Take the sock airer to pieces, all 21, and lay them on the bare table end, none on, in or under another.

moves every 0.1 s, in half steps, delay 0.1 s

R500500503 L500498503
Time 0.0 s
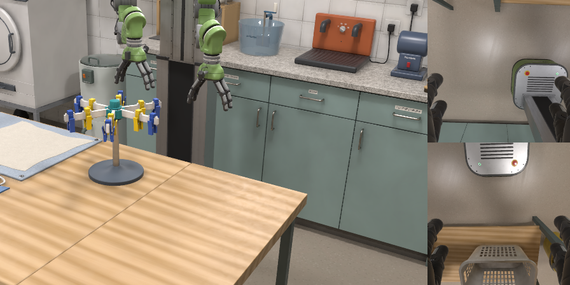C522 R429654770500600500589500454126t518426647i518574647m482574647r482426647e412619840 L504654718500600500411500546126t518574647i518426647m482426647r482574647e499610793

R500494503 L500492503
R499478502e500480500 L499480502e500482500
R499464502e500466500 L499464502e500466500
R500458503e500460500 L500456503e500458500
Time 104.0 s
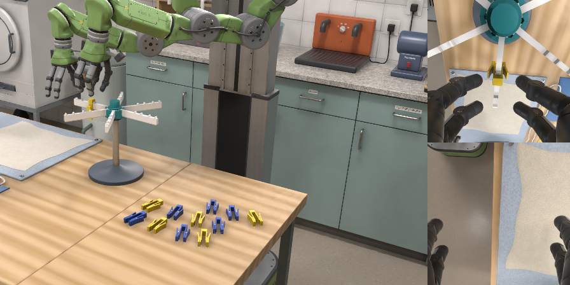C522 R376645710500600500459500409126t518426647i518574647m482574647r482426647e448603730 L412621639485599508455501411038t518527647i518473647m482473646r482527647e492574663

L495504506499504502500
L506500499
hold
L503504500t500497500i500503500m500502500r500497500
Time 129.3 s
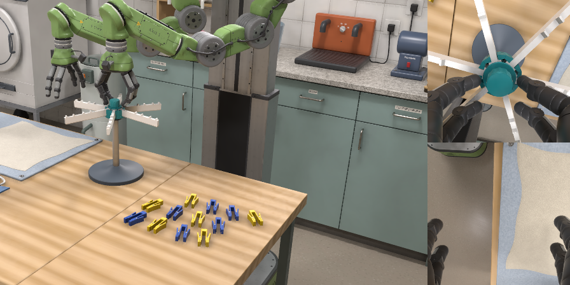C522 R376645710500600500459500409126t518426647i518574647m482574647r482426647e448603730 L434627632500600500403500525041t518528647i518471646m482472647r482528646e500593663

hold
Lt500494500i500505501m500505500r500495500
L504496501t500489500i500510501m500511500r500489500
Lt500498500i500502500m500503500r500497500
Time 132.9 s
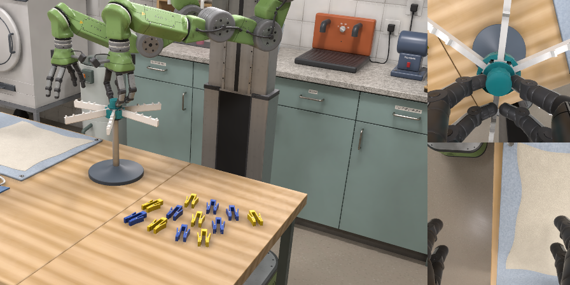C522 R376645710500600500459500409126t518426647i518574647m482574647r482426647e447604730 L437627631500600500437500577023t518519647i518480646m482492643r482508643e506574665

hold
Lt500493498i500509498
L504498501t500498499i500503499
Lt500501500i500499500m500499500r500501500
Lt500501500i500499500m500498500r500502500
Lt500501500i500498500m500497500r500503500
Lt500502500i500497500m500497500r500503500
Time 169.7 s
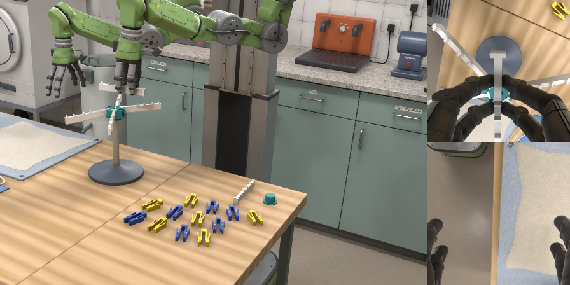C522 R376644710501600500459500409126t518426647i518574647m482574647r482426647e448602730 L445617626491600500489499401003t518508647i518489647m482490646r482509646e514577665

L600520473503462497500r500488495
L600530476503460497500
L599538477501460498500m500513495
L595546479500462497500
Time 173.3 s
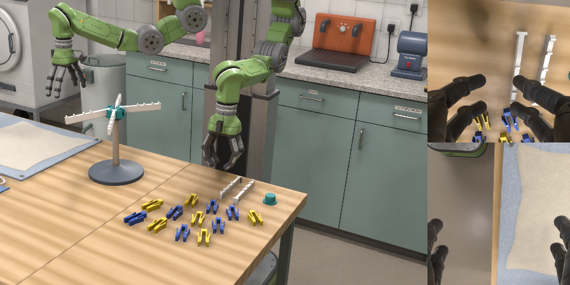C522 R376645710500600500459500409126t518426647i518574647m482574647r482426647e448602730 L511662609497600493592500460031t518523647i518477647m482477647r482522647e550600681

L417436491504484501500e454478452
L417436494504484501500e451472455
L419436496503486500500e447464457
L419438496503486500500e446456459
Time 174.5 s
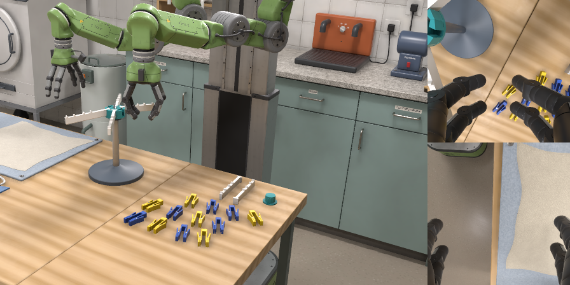C522 R376645710500600500459500409126t518426647i518574647m482574647r482426647e448603730 L452626607501600499600499498030t518523647i518477647m482477647r482522647e510573655

L416492517500486503500
L435500517500488503500
L467504512
hold
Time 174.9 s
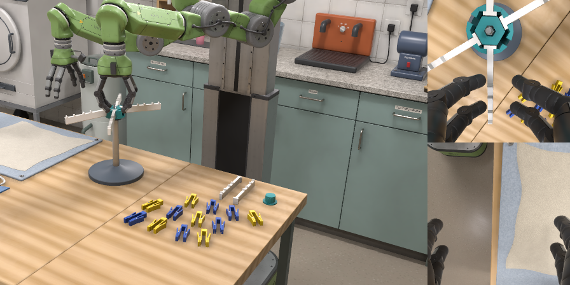C522 R376645710500600500459500409126t518426647i518574647m482574647r482426647e448603730 L435625610501600500600499508030t518523647i518477647m482477647r482522647e499567653

L504502501
hold
hold
hold
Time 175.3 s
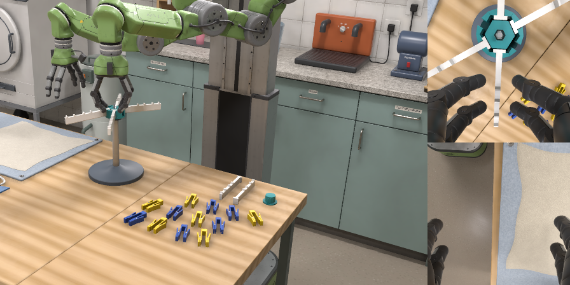C522 R376645710500600500459500409126t518426647i518574647m482574647r482426647e448603730 L435625610500600500600500507030t518523647i518477647m482477647r482522647e499568653

hold
L502496501
hold
L504496501
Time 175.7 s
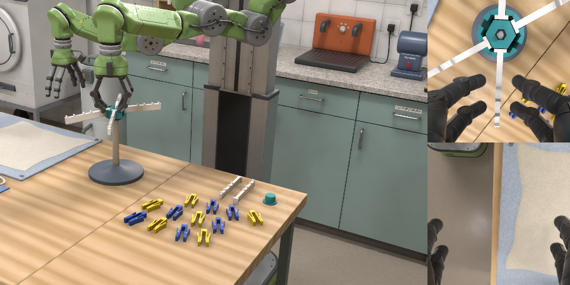C522 R376645710501600500459500409126t518426647i518574647m482574647r482426647e448603730 L434625610500600500600500507030t518523647i518477647m482477647r482522647e499567653

hold
hold
hold
L502522501500502500500t500494500i500505500m500506500r500495500
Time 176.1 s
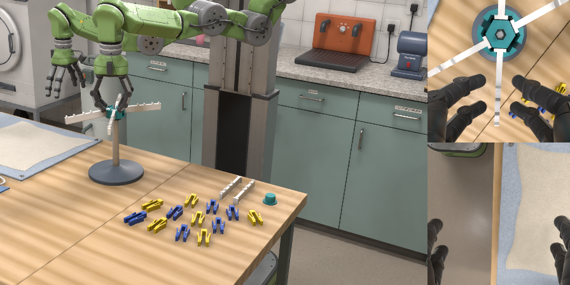C522 R376645710500600500459500409126t518426647i518574647m482574647r482426647e448603730 L434625610500600500600500507030t518523647i518477647m482477647r482522647e499567653

L502546501
L504546501500502500500t500494500i500505500m500506500r500495500
L504530501t500494500i500506500m500506500r500495500
L504514501t500494500i500505500m500506500r500495500
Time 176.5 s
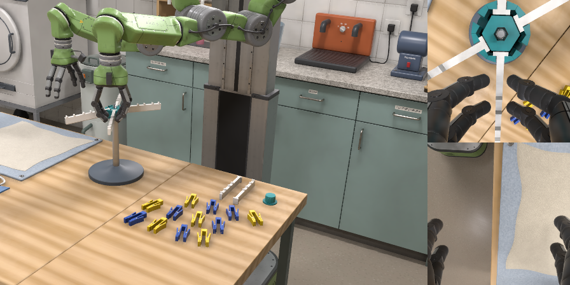C522 R376645710500600500459500409126t518426647i518574647m482574647r482426647e448603730 L434633610500600500600500506016t518515647i518483647m482484647r482517647e499572653

Lt500494500i500506500m500506500r500495500
Lt500494500i500506500m500506500r500495500
Lt500496500i500506500m500506500r500495500
L502500501t500500499i500506500m500501499r500494500
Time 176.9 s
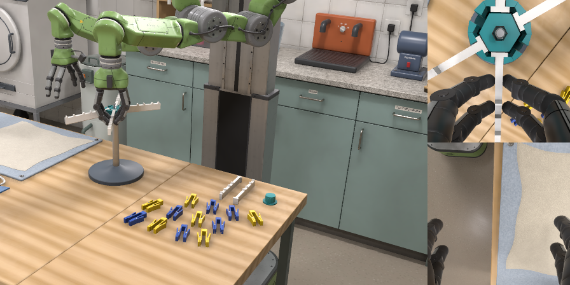C522 R376645710500600500459500409126t518426647i518574647m482574647r482426647e448603730 L434634610500600500600500506005t518510648i518489647m482489648r482511647e499572653

L502498501t500496498i500503499m500504498r500498499
L503492503497500500500t500491496i500509496m500511495r500491496
L503482503493500502500t500485494i500516492m500519492r500485492
L503466503492500501500t500483492i500521489m500523489r500480490
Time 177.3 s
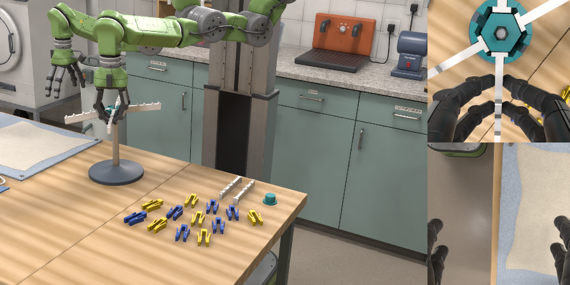C522 R376645710501600500459500409126t518426647i518574647m482574647r482426647e448603730 L434633610500600499600500506004t518509647i518490647m482490647r482510647e499572653

L504450501493500499500
L504444501
L504446501t500485493m500521490
L503464503i500521489
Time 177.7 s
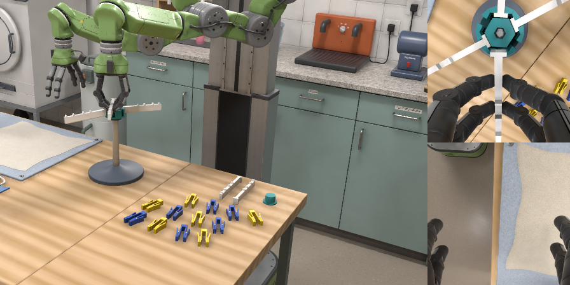C522 R376645710500600500459500409126t518426647i518574647m482574647r482426647e448603730 L434622610500600494600500506002t519508647i518490647m482491647r482509646e500567655

hold
hold
hold
hold
hold
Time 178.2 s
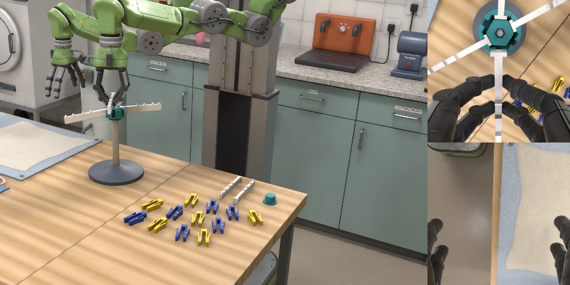C522 R376645710500600500459500409126t518426647i518574647m482574647r482426647e448603730 L434620610500600495600500506002t519508647i518490647m482491647r482509646e500566655

L504498501
hold
L504498501
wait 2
L533510498500506500500t500486494i500519490m500519491r500483492
L562524494500512500500t500487494i500518491m500518492r500484492
L585538494500514500500i500517491m500517492r500485493
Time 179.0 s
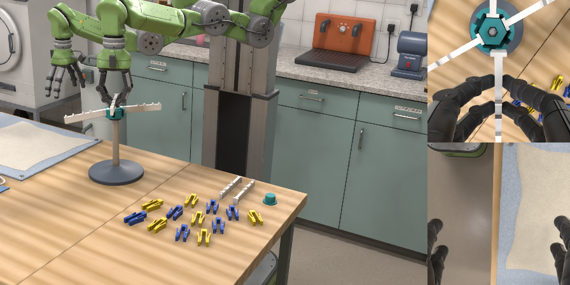C522 R376645710501600500459500409126t518426647i518574647m482574647r482426647e448603730 L438622610500600495600500503002t519508647i518490647m482491647r482509646e501568655

L593544496500516500500t500488495i500517492m500516493
L598552500500518500500i500516492r500486494
L596556503501518498500t500489495
L591558505501518498500i500516493m500515493
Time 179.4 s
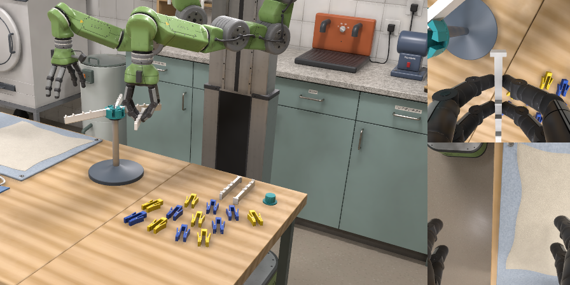C522 R376645710501600500459500409126t518426647i518574647m482574647r482426647e448603730 L457632609498600494600501491003t519508647i518490647m482491647r482510646e516579660

L590560506501518498500
L591562509500518497500r500487494
L589562511498518499500
L590562514500518500500
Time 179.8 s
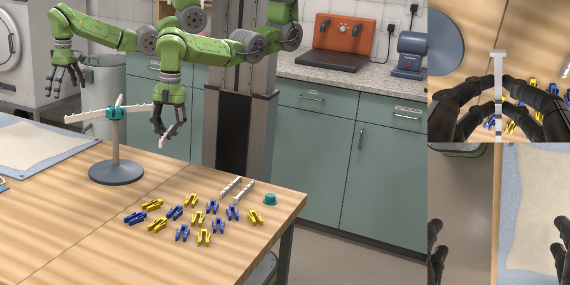C522 R376645710501600500459500409126t518426647i518574647m482574647r482426647e448603730 L476645611498600495597500477003t519508647i518490647m482491647r482510646e531590666

L590562514501518498500
L587562514501518498500
L587562514498518499500
L587564514498518499500
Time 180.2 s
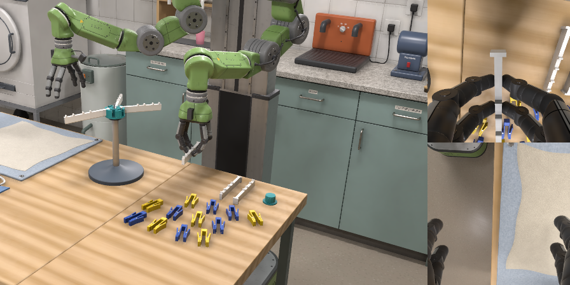C522 R376645710501600500459500409126t518426647i518574647m482574647r482426647e448603730 L495658613497600495593501464003t519508647i518490647m482491647r482510646e543598675

L584566514500516500500
L566574510500512500500
L546580507498510499500
L525568505
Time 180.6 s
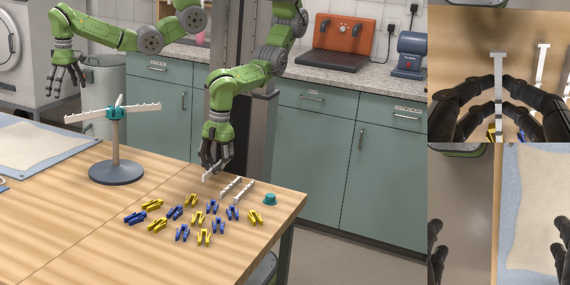C522 R376645710500600500459500409126t518426647i518574647m482574647r482426647e447603730 L511676616497600496589501453003t519508647i518490647m482491647r482510646e552606684

L509548502
L502524501
hold
hold
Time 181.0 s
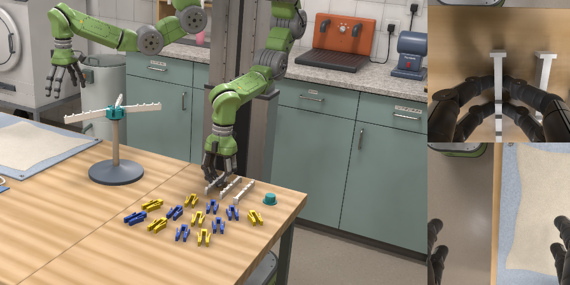C522 R376645710500600500459500409126t518426647i518574647m482574647r482426647e447603730 L512682616497600495588500453003t519508647i518490647m482491647r482510646e552608685

Lt500492497i500512495m500511496r500490496
L502500501t500497499i500504499m500504499r500496499
Lt500501500i500499500m500499500r500501500
L502498501t500501500i500499500r500501500
Lt500502500i500498500m500498500r500502500
L502494501t500502500i500498500m500498500r500502500
L500476503t500506499i500495499m500495499r500505499
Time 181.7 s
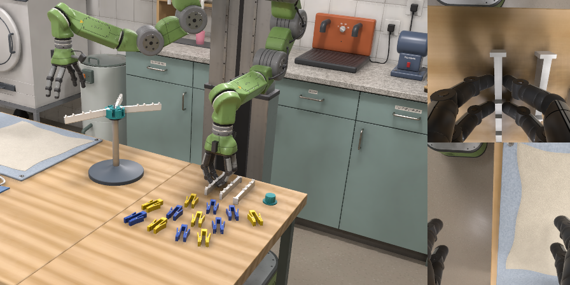C522 R376645710500600500459500409126t518426647i518574647m482574647r482426647e447603730 L512682616497600495588500453007t519511647i518487647m482489647r482512647e552608685

L497454503t500510499i500490499m500490499r500510499
L485432506502496501500t500510500m500490500r500509500
L468418510503492500500t500506500m500493500
L446416515501490498500i500498500
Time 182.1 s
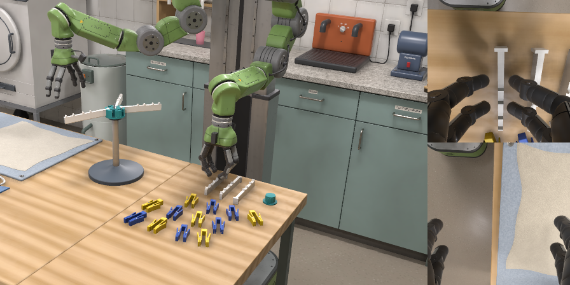C522 R376645710500600500459500409126t518426647i518574647m482574647r482426647e448603730 L511673616497600495589500454025t519520647i518479646m482480647r482520646e553605685

L432424520501488498500
L425426519503486500500e470476473
L424426521503484500500e463484470
L424426521503484500500e457482470
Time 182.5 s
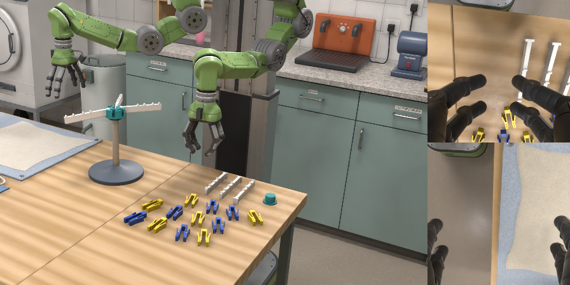C522 R376645710500600500459500409126t518426647i518574647m482574647r482426647e447603730 L497656620498600495593500462029t519523647i518477646m482477647r482522647e548599681

L425428522503486500500e453478469
L425428522504486501500e449476471
L424428523504486501500e444472470
L423428522502484501500e442466473
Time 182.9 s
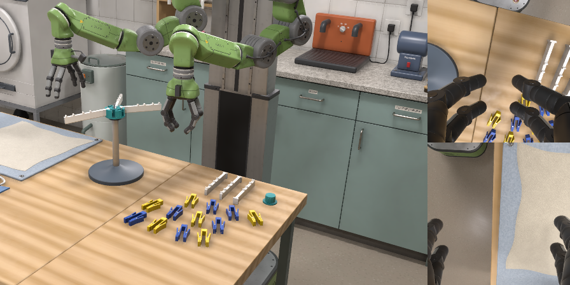C522 R376645710500600500459500409126t518426647i518574647m482574647r482426647e448603730 L479639625499600497597500474029t519523647i518477646m482477647r482522647e536594674

Re500500500 L421432524502484501500e441458478
L420438528503484500500
L418444531503484500500
L414456536502482501500
